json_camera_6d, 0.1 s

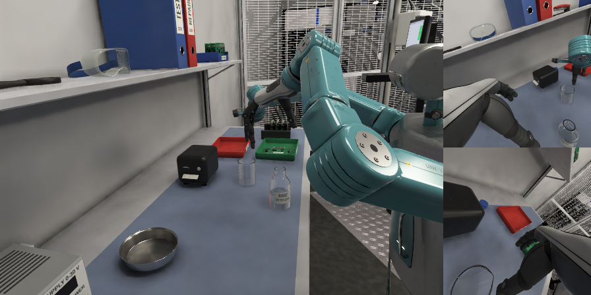R 118 -23 1154, 6 95 32, -8 -31 95, 83, tips 15 -2 124, 21 95 125, 4 96 125. L 131 -63 742, 17 74 65, 96 4 -29, 96, tips 15 9 124, 21 -102 125, 4 -103 125. Camera 1362, -6 -95 -31
{"right": {"position": [0.118, -0.023, 1.154], "rotation": [-0.995, 0.078, -0.054, -0.076, -0.312, 0.947], "gripper": 0.083, "thumb": [0.015, -0.002, 0.124], "index": [0.021, 0.095, 0.125], "middle": [0.004, 0.096, 0.125]}, "left": {"position": [0.131, -0.063, 0.742], "rotation": [0.243, -0.668, 0.703, 0.956, 0.041, -0.291], "gripper": 0.096, "thumb": [0.015, 0.009, 0.124], "index": [0.021, -0.102, 0.125], "middle": [0.004, -0.103, 0.125]}}

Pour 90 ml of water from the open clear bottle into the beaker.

{"right": {"position": [0.148, -0.048, 1.195], "rotation": [-0.975, 0.127, -0.184, -0.214, -0.294, 0.932], "gripper": 0.083, "thumb": [0.015, -0.003, 0.124], "index": [0.021, 0.095, 0.125], "middle": [0.004, 0.096, 0.125]}, "left": {"position": [0.139, -0.023, 0.764], "rotation": [0.217, -0.782, 0.585, 0.953, 0.041, -0.300], "gripper": 0.096, "thumb": [0.015, 0.009, 0.124], "index": [0.021, -0.102, 0.125], "middle": [0.004, -0.103, 0.125]}}
